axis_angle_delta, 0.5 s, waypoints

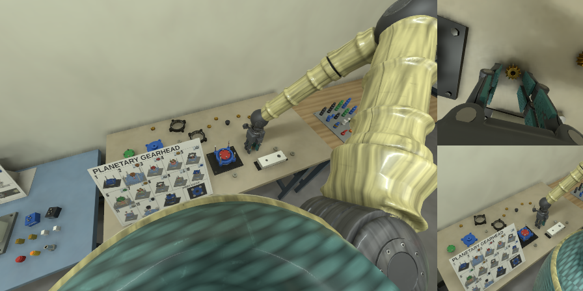R 564 -408 22, 0 0 -100, 5 -100 0, 42. Base. Head -21 53. Camera 119 -28 788, 55 -22 -80, -37 -93 0

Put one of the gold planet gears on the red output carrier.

position: 0.1 0.1 0.0; rotation: 0.22 -0.11 -0.97 0.3; gripper: 0.2
base: 0.0 0.0 0.0
